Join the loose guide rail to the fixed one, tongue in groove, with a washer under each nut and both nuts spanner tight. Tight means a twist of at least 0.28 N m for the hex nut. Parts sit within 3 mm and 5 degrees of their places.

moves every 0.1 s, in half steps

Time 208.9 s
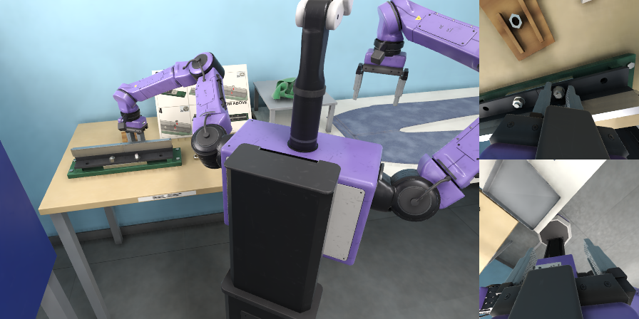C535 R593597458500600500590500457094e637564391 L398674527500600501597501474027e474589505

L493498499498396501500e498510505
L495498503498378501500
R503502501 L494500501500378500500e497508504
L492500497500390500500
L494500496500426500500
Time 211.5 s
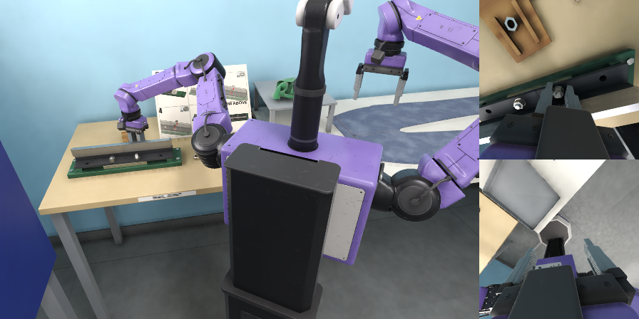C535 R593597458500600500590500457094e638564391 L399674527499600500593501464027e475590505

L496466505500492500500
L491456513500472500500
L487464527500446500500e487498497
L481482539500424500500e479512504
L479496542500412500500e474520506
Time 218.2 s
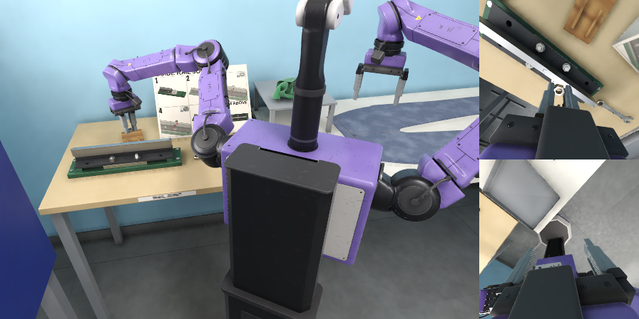C535 R593597458500600500590500457094e637564391 L399651516499600501585500553021e478579499

L524586441498556501500e519516511
L512604467498532501500e502534521
L503598485e491538522
L500564496
hold
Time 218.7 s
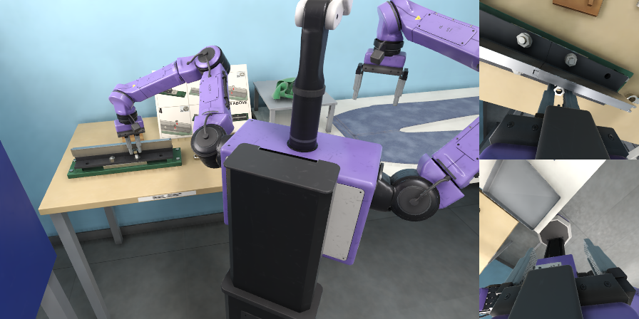C535 R593597458500600500590500457094e637564391 L401669511499600500593501536021e479584502

L501506497
hold
hold
L499504503
L499506503
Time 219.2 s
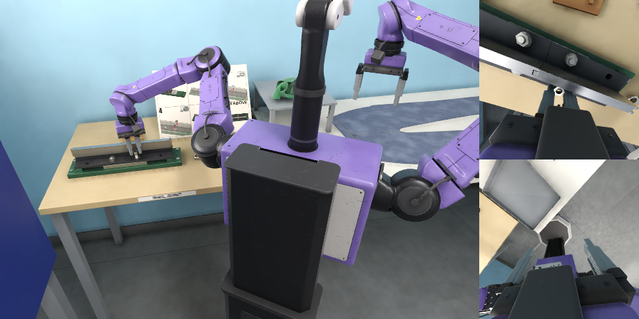C535 R593597458500600500590500457094e637564391 L401670511499600500593501536021e479584503

L498508501
L500510500
L500512500
L500512500
L499516498
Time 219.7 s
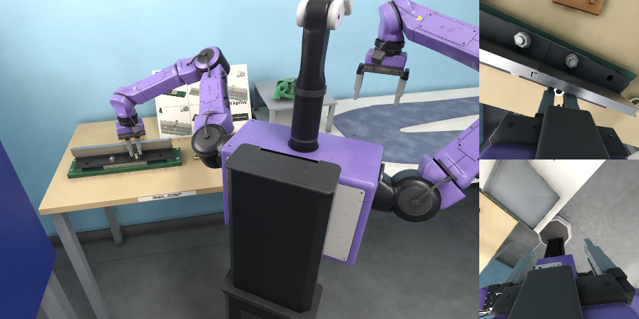C535 R593597458500600500590500457094e637564391 L401671511499600500593501536021e478585503

L499520498
hold
hold
hold
hold
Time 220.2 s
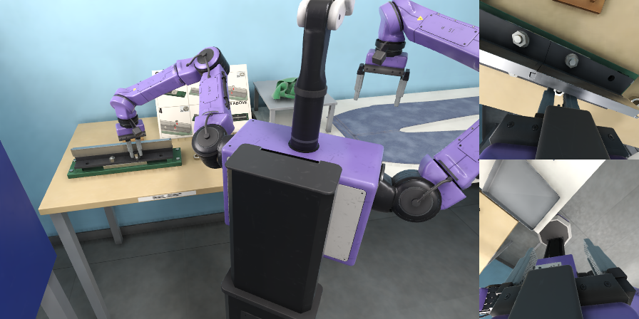C535 R593597458500600500590500457094e638564391 L401673511499600500593501536021e478585503

hold
L496504502500528500500
L496502502500554500500e498500501
L496502500500576500500
L496502500500576500500
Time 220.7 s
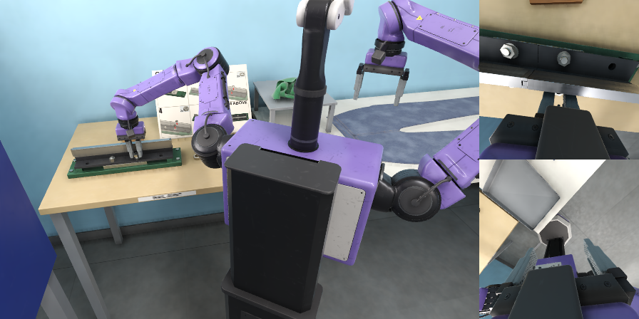C535 R593597458500600500590500457094e637564391 L401673510499600500600501506021e478585503

L496502500500556500500e498500501
L496502500500530500514
L497502499500510500505
L497502499
L499502485500494500500
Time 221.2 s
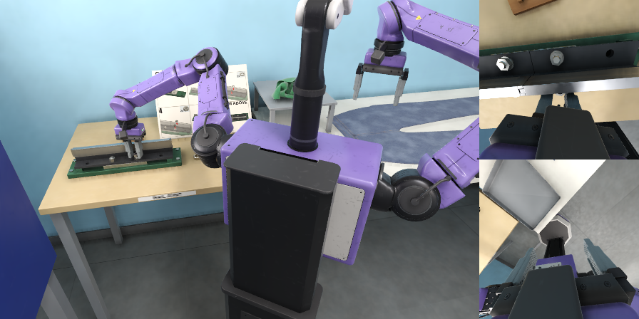C535 R593597458500600500590500457094e638564391 L400674510499600500599501487026e477585503

L501502466500484500500
L505502457500464500500
L513504460500448500475
L528504479500456500500e527498500
L538502499
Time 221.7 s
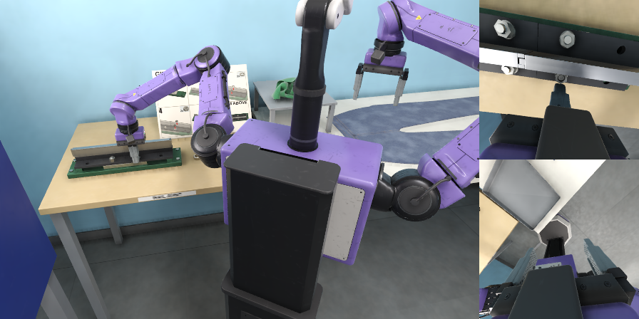C535 R593596458500600500590500457094e638564391 L403674503499600501599501514000e479584503

L537502515
L526502520
L511500521
L500500518
L490500512
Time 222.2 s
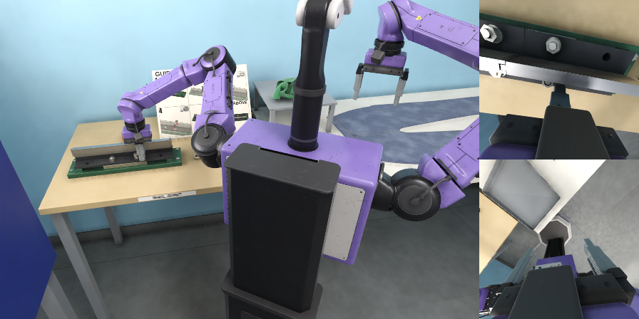C535 R593597458500600500590500457094e638564391 L407674507499600500599501515000e483584503

L484500504
L483498497
L486498494
L482498491
L477498494
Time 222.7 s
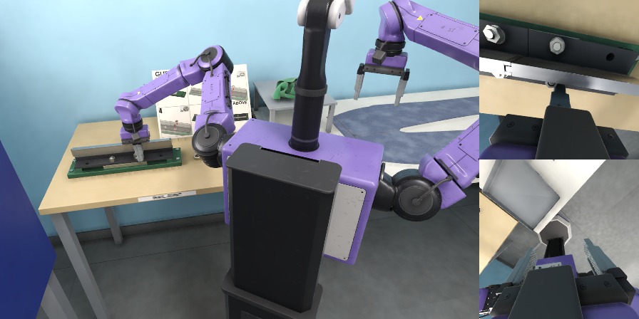C535 R593597458500600500590500457094e638564391 L406675507500600500599500515000e481584503

L464498496
L454498499e469512505
L458500501
L469502505
L480502510
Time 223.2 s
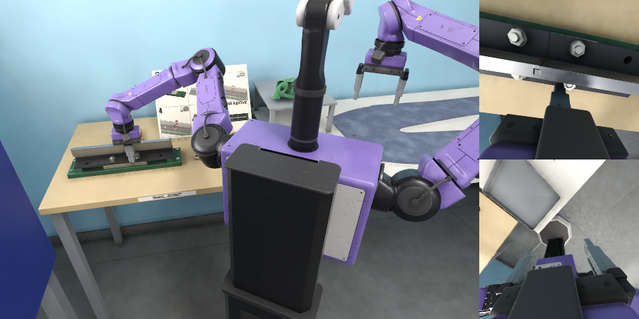C535 R593597458500600500590500457094e638564391 L398675505500600500599500515000e475586503

L488502511
L487500505
L487500496
L499498485
L520498481
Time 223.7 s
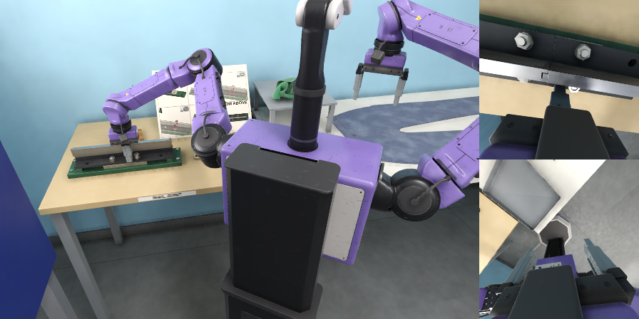C535 R593597458500600500590500457094e638564391 L396675505499600500599501515000e473586503

L547500487
L565500500e559492497
L562502516
L544502525
L515502521
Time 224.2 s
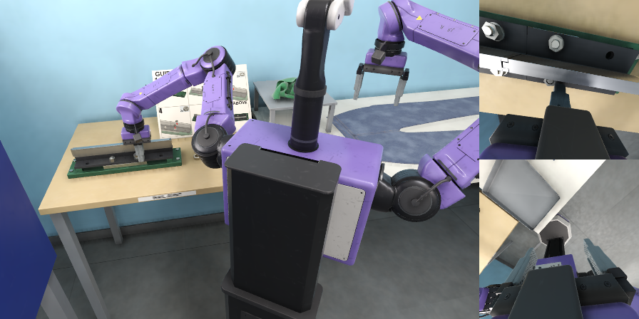C535 R593597458500600500590500457094e637564391 L407675507499600500599501515000e483584503

L495502512
L485500501
L487500493
L488500490
L481500489
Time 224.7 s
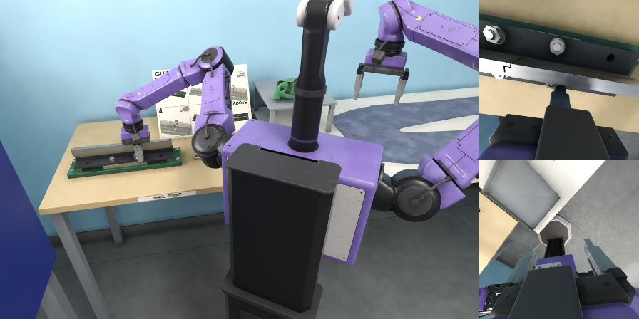C535 R593597458500600500590500457094e637564391 L406675507500600500599500515000e481584503

L466498490
L453498490
L453498497e467512506
L466500504
L482500509
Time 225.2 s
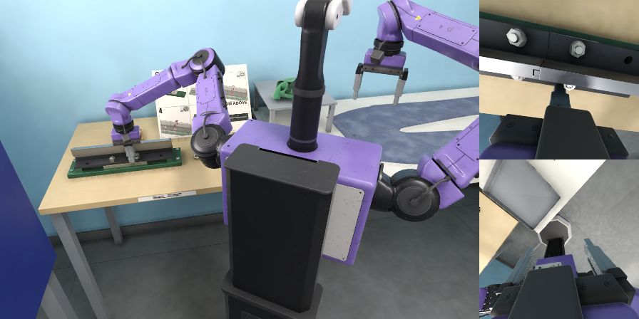C535 R593597458500600500590500457094e637564391 L398675505500600500599500515000e475586503

L491498509
L488496504
L485496497
L487496493
hold
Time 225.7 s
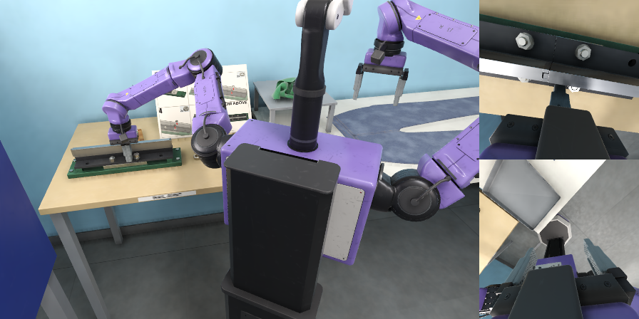C535 R593597458500600500590500457094e637564391 L396674505499600500599501515000e473586503

hold
L500500500
hold
L502502499
L512500492
L526500485
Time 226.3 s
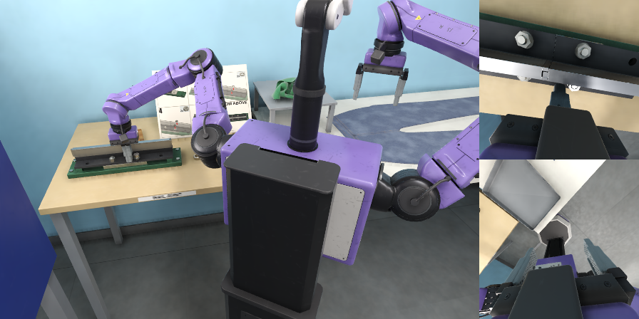C535 R593597458500600500590500457094e637564391 L396675505499600500599501515000e473586503

L546500488
L560502499
L557502516e551496499
L541500528e541502502
L515498526
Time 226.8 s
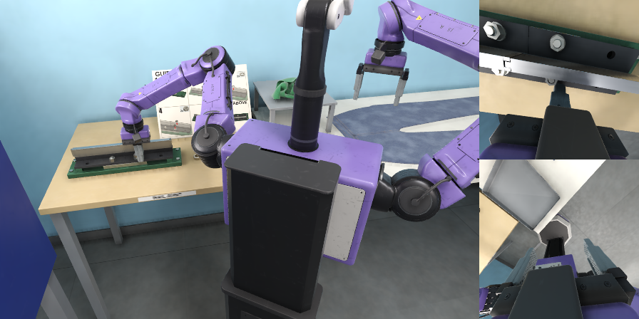C535 R593597458500600500590500457094e637564391 L407675506499600500599501515000e482584503

L494500514
L487500500
L489498492
L487498488
L480498488
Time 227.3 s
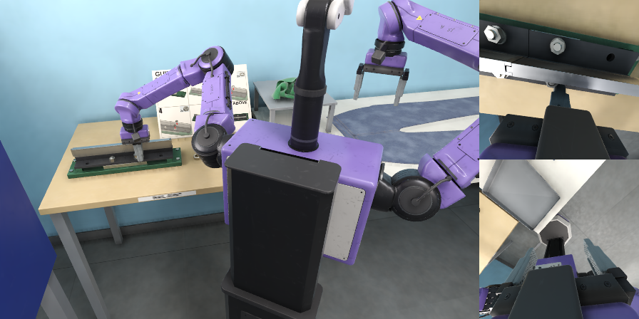C535 R593597458500600500590500457094e638564391 L406675506500600500599500515000e481584503

L467498488
L457498490
L460498496
L470500499
L483500506
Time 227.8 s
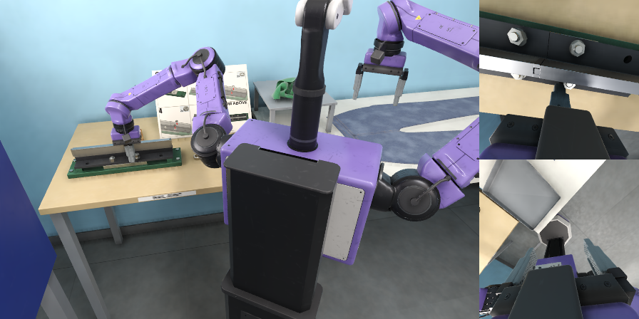C535 R593597458500600500590500457094e638564391 L398674505500600500599500515000e475585503

L491500509
L489500505
L488500495
R500500500 L499500485e504504503
L520500481
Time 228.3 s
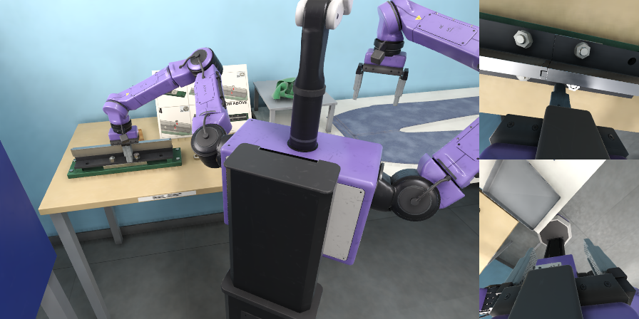C535 R593597458500600500590500457094e638564391 L397675504499600500599500515000e473585503

L546498488
L563496500
L559496515
L541498524
L513500525
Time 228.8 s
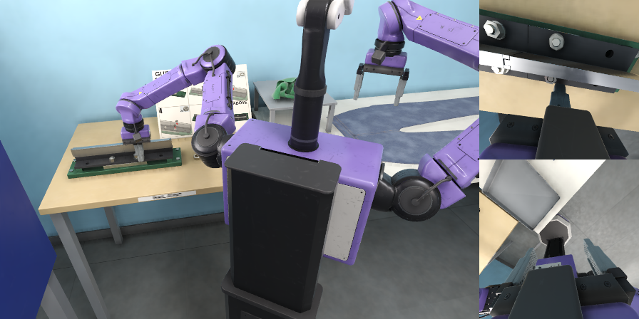C535 R593597458500600500590500457094e638564391 L407674506499600500599501515000e483583502

L493502517
L486502503e488510506
L487502493e491508505
L487500488
L480500488
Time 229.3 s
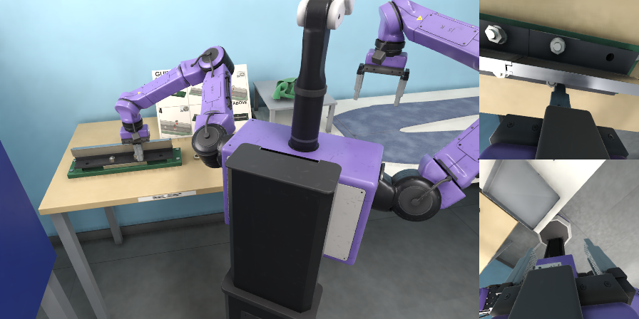C535 R593597458500600500590500457094e638564391 L406674507500600500599500515000e481584503

L468500489
L458502492
L461502498
L470502502
L481500507
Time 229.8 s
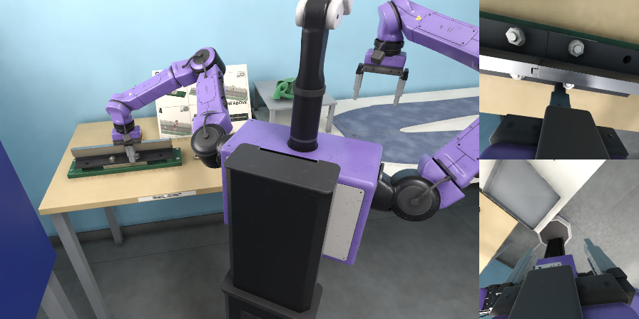C535 R593597458500600500590500457094e638564391 L398675505500600500599500515000e475585503

L487498509
L486498503
L485500497
L495500487
L514498484
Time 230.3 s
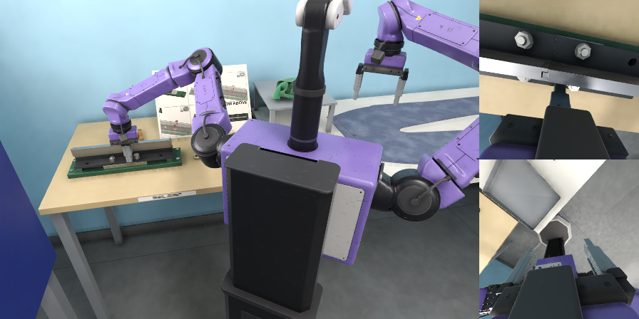C535 R593597458500600500590500457094e638564391 L396675505499600500599501515000e473585503

L542498490e540494500
L560498503e558494500
L558500517
L540500527
L514500522
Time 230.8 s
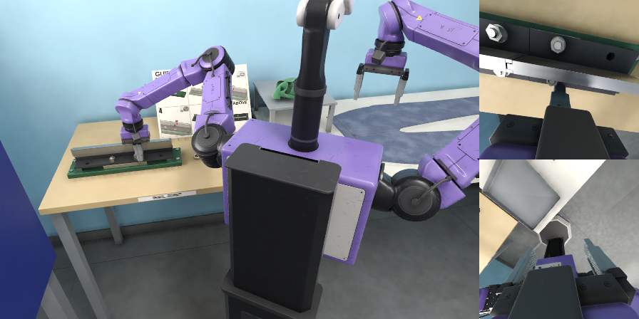C535 R593597458500600500590500457094e638564391 L406674506499600500599501515000e482584503

L494500514
L487502505
L486502498
L484502495
L478502493
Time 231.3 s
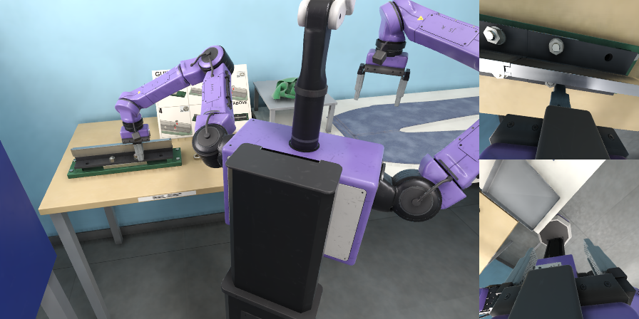C535 R594597458500600500590500457094e638564391 L406674507500600500599500515000e481584503

L462500492
L450500494
L453500501e467512506
L467500506
L480500510
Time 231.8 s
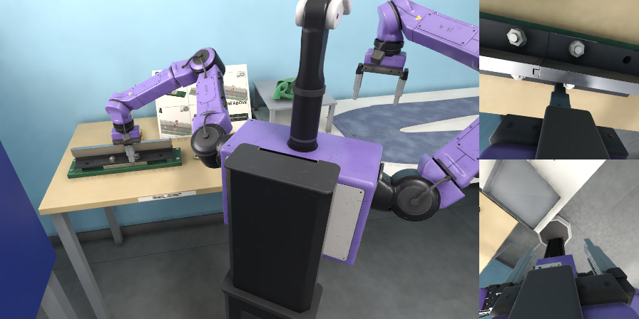C535 R593597458500600500590500457094e638564391 L399674505500600500599500515000e475585503

L487500509
L486500503
L484500495
L487502491
hold
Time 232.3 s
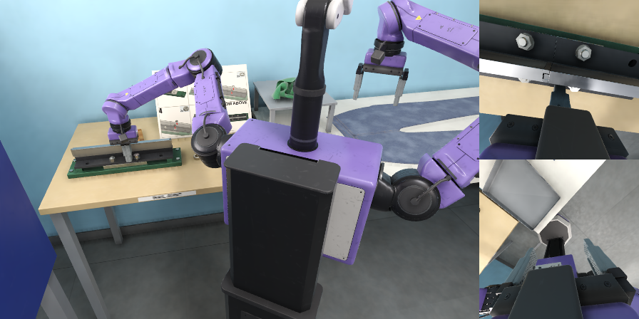C535 R593597458500600500590500457094e638564391 L395675505499600500599501515000e472586503

hold
hold
L514500493
L529500485
L550500488
L563500500e559492497
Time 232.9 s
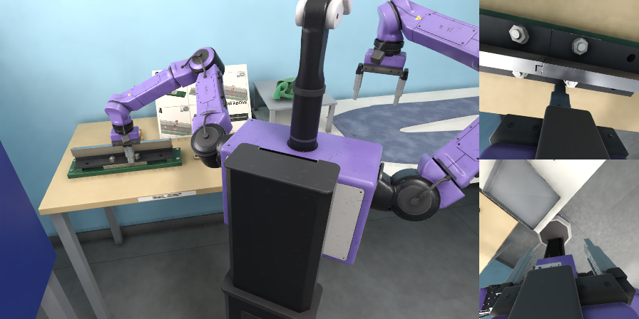C535 R593597458500600500590500457094e638564391 L399675504499600500599501515000e476585503

L559500515
L542498526
L515498526
L493500517
L486500503
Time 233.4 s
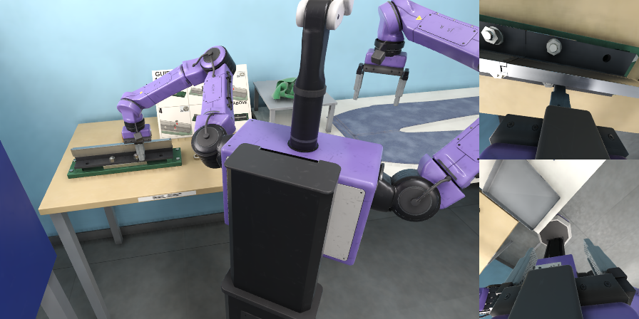C535 R593597458500600500590500457094e637564391 L407675508499600500599501515000e483584503

L487500493
L487500488
L480500488
L468500489
L456500493
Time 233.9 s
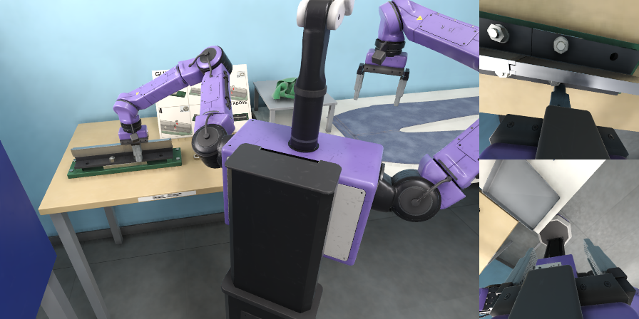C535 R593597458500600500590500457094e638564391 L404675506500600500599500515000e479584503

L459500498e470512506
L470500502
L479500508
L485498510
L484498504
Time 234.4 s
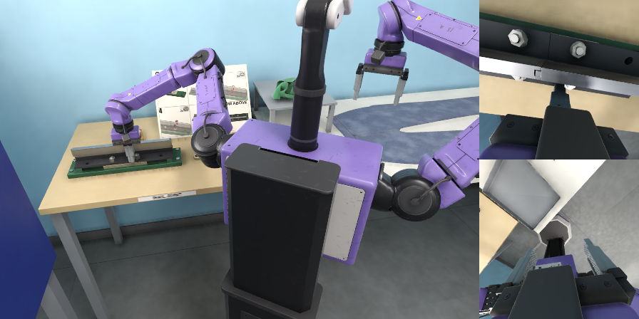C535 R593597458500600500590500457094e638564391 L398675505500600500599500515000e474586504

L484498495
L499498485
L520498481500494500500
L541498488500464500500
L553498498500436500527e551494499
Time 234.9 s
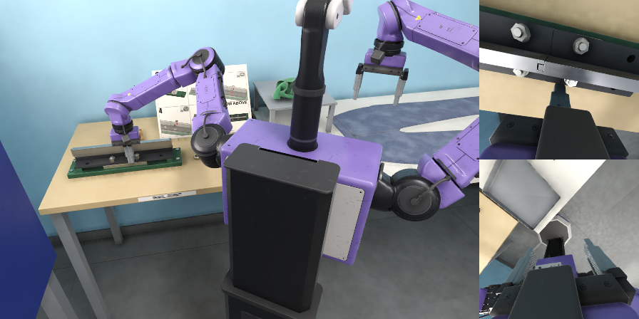C535 R593597458500600500590500457094e638564391 L399674503499600500598501521000e476585503

L541498502500442500500
L523500502500466500500
hold
L499500503499494498500
L495500512499478498500
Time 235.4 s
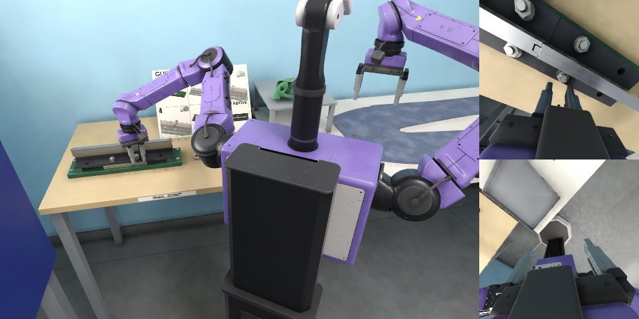C535 R593597458500600500590500457094e638564391 L405674504499600500589501546027e481584503

L494498523500458500500
L490500530500462500500
L489500526500478500500
L490500516
L494500505500504500488
